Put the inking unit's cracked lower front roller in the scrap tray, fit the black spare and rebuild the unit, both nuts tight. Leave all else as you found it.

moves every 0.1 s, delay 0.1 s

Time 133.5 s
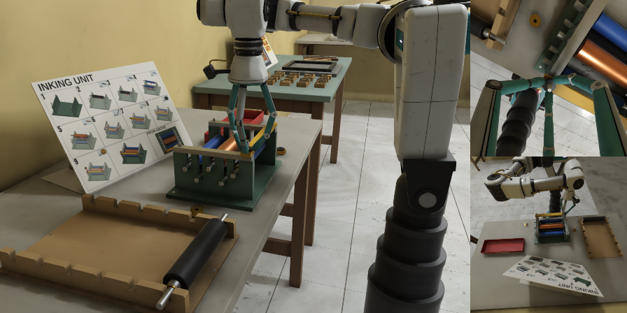C521 R509579462499600501532500595020t500485698i515507699m485509700e525511549

Rt500498500i502501500m498501500
Rt500497500i502502500m497502500
Rt500493500i505504500m496502500
Rt500494501
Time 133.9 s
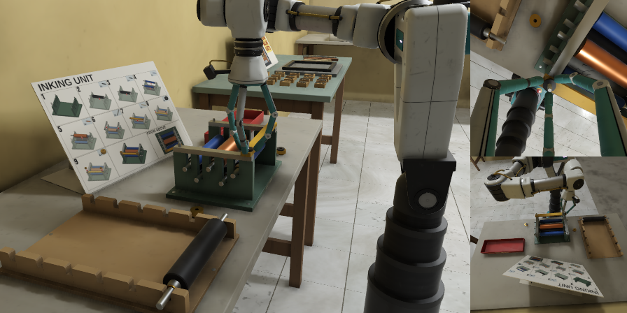C521 R509580462499600501532500595028t500481698i518509699m482511699e525511549

Ri503502500
Ri500501500
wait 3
Rt500499500
R501498500
hold
R501497499
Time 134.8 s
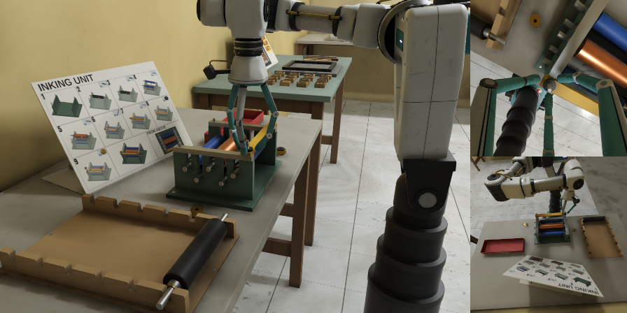C521 R509579462499600501532500595034t500476699i520512699m480512699e525511549

hold
hold
hold
hold
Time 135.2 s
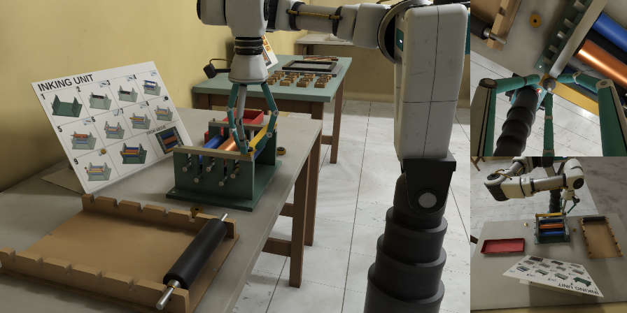C521 R509579462499600501532500595034t500476699i520512699m480512699e525511549

R501500499t500505500i496498500m504498500
hold
Rt500505500i496498500m504498500
R501499500t500505500i496498500m504498500
Rt500505500i496498500m504498500
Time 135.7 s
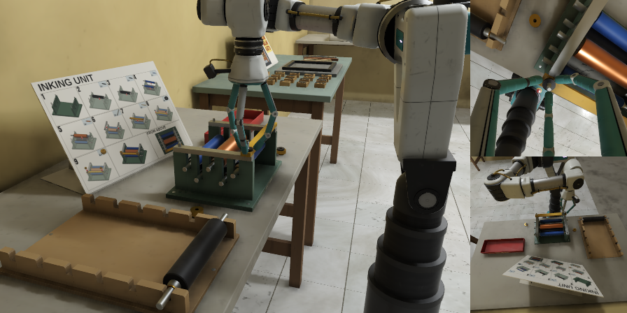C521 R509579462499600501532500595022t500483699i515509700m485509699e525511549

R501499499t500505500i496497500m504497500
Rt500501499i498499499m501499499
Rt500505498i493496497m506496497
Rt500509496i488493495m512493495
Rt500511497i486492495m514492495
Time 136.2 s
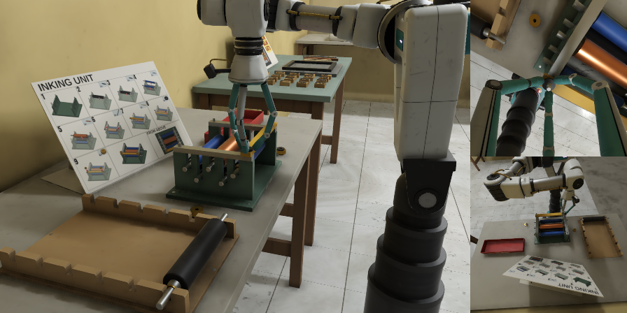C521 R509579462499600501532500595019t500485699i514508699m486508699e525511549

Rt500510497i485493495
Rm514492495
Rm515492495
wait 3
Ri484494494
Rt500505499i488497496m511495496
hold
hold
R501498499
R501496499
R501495499
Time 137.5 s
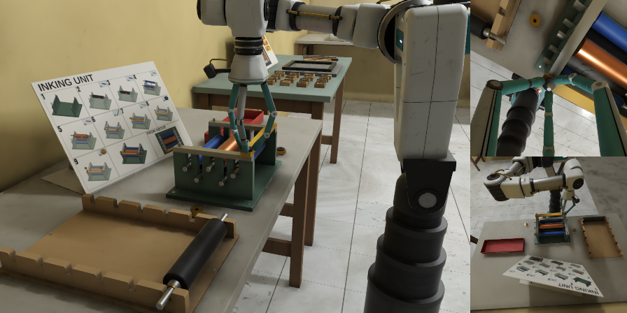C521 R509579462499600500532500595018t500486699i514508699m486508699e525511549

R501494499
R501494499t500504499i494495498m506496498
R501494498
hold
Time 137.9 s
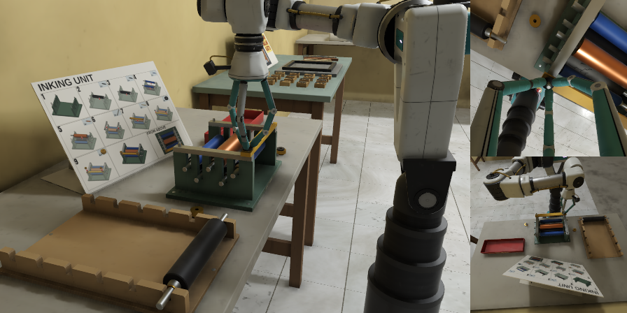C521 R509577462499600501532500595011t500488698i510507698m491506698e525510549

hold
hold
R500500498
R500502498t500500499i497497498m501498499
R500504498t500493501i504501500m494503501
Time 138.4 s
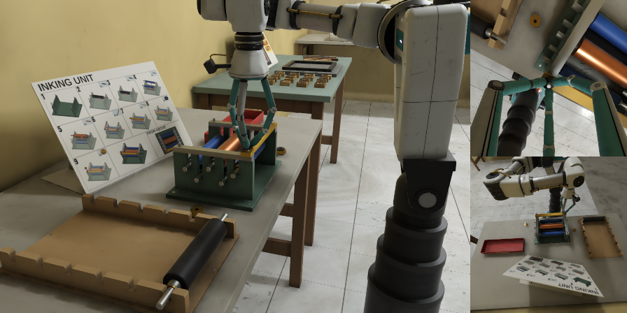C521 R509577462499600501532500595011t500489698i510507698m491506698e525510549

R501505498t500488501i509504501m489505501
R501505499i510505502m489506502
R501504499i507504501
hold
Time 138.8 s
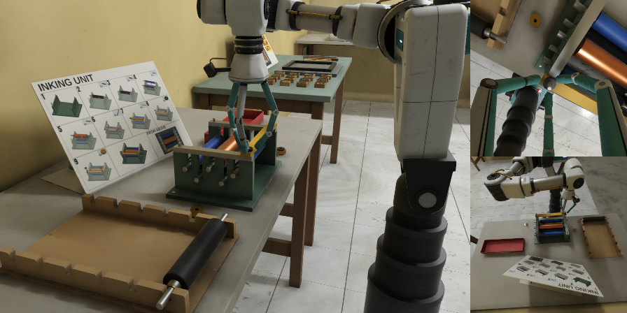C521 R509579462499600501532500595033t500477699i520512700m480512699e525511549

R500501499
hold
hold
hold
Rt500502500i498499500m503499500
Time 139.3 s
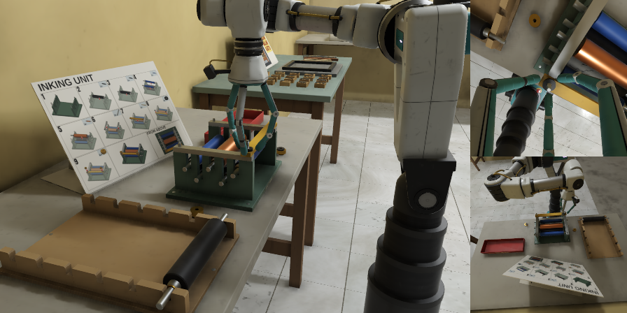C521 R509580462499600501532500595035t500477699i521512699m479512700e525511549

R501500499t500504500i496498500m505497500
Rt500504500
Rt500504500i496498500m505497500
Rt500504500i496497500m505497500
Rt500499500i496497500m501500500
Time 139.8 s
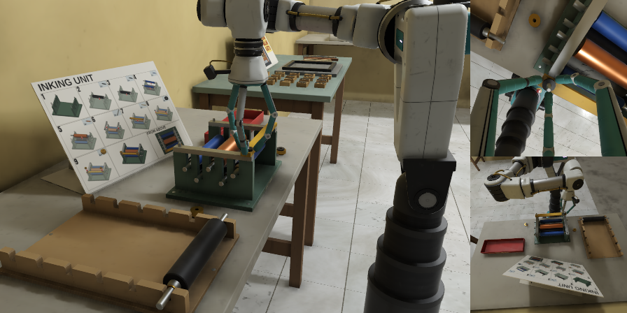C521 R509580462499600501532500595025t500481699i516510699m484509700e525511549

Rt500501500i498499500m503498499
Rt500506498i494497497m509495496
Rt500505498m508496497
Rt500505499i494497498
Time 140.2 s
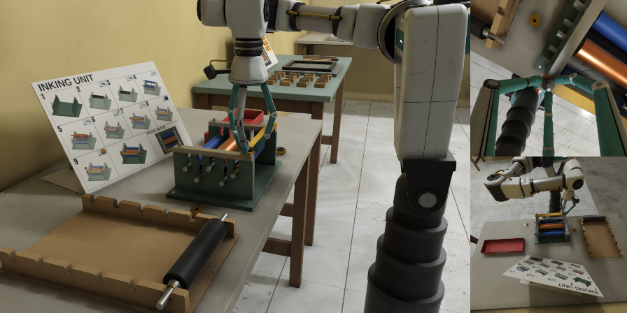C521 R509580462499600501532500595020t500483699i514508699m486507699e525511549

Rm508496498
hold
Ri493497498
Rt500504499i492496498m509496497
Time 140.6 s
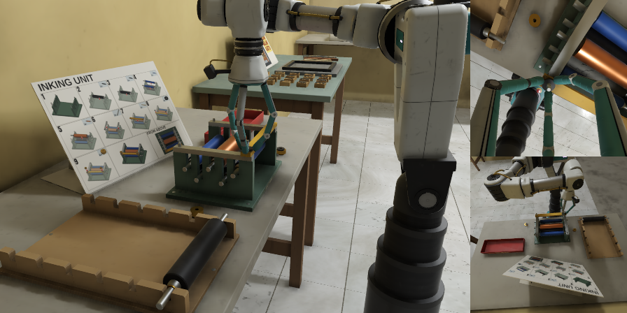C521 R509579462499600500532500595020t500484699i514508699m486507699e525511549

Rt500505499m510495497
hold
Rm510496497
Ri491496497
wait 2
R501499499
R501497499
R501496498
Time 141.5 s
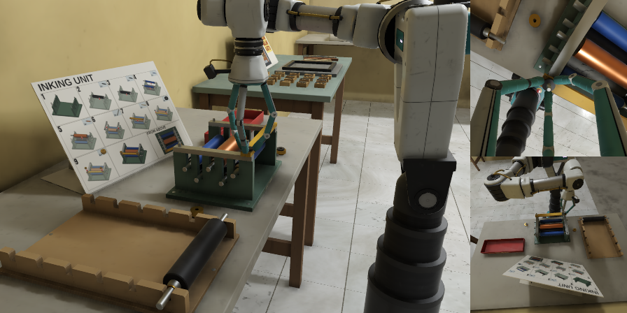C521 R509579462499600500532500595019t500484699i514508699m486507699e525511549

R501495498t500502499i493499498m508498498
R502495498
R501495498
R501496499
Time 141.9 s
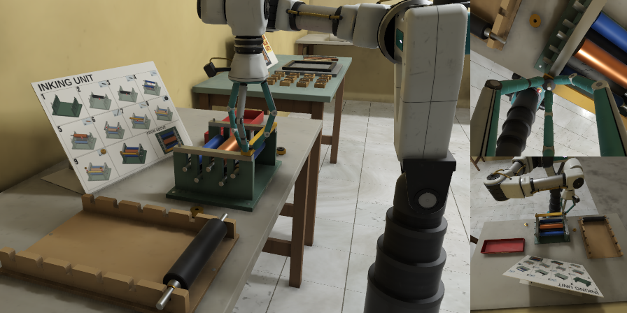C521 R509578462499600500532500595020t500484699i515508699m486508700e525510549

hold
hold
hold
R501499499500504500500t500503499i491497497m510495496e502497502
R501499499500507500500i490497497
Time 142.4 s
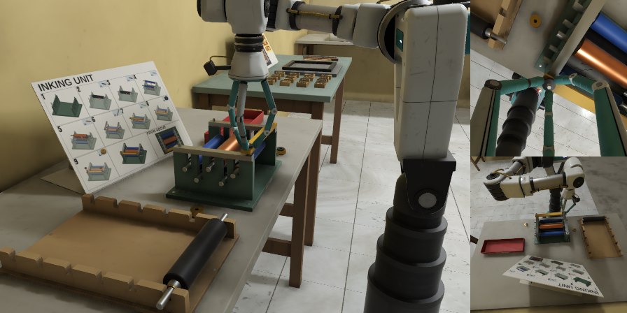C521 R509578462499600500533500594020t500484699i515508699m486508700e525510549

R501499499500509500500
R501499499500510500500i489499497
R501499499501511500500
R501499499501511500500t500504499i492497497m508495497
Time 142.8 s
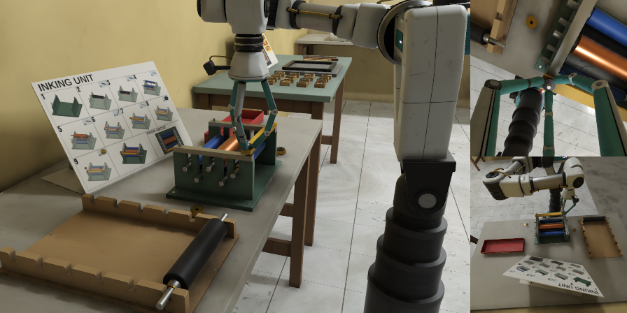C521 R509578462500600500543500590019t500484698i515507699m487508699e525509549

R502499499500511500500
R502499499500510500500i491497497
R502499499500507500500
Rt500506498i488499497m508494497
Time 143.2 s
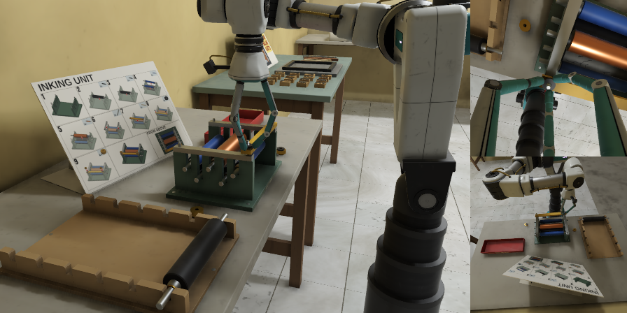C521 R509578462500600501554500584019t500484699i516505699m488508699e525509549

Rt500507498i487499496
Rt500508498i485498496m510493497
hold
R501499499500501500500m509492496
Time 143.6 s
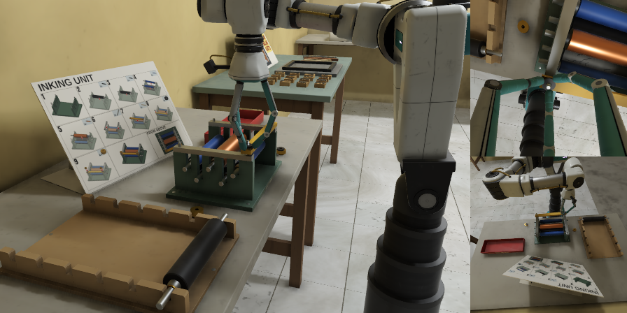C521 R509578462500600501556500583019t500484699i516505699m488508699e525509549

R501499499500504500500i486496496m511493496
R502499499500508500500
R502498499500511500500
R502498499500513500500
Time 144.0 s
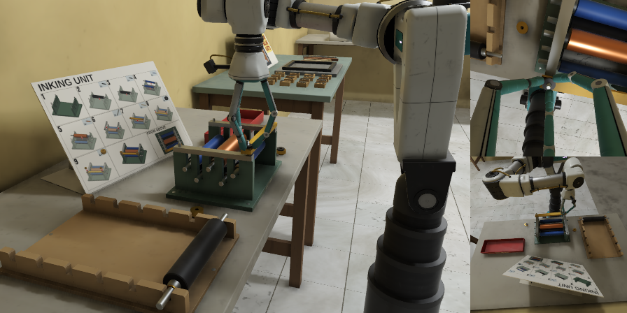C521 R509578462500600501561500579019t500484699i517505699m489508699e525509549

R501498499500514500500
R501498499500514500500
R501499499500513500500t500504499i492500498m507495497
R501499499501511500500
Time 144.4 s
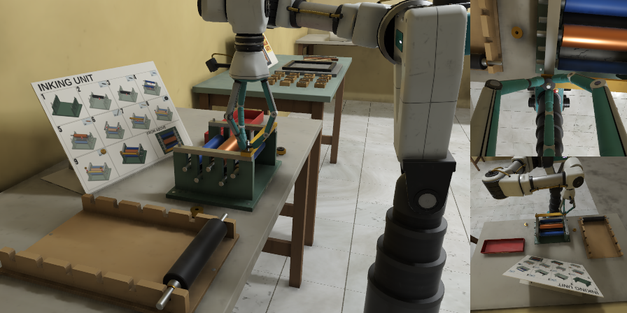C521 R509577462500600501573500568018t500485699i515504699m488508699e525508549

R501499499501507500500i493499498
Rt500505498
R501500499500501500500
hold
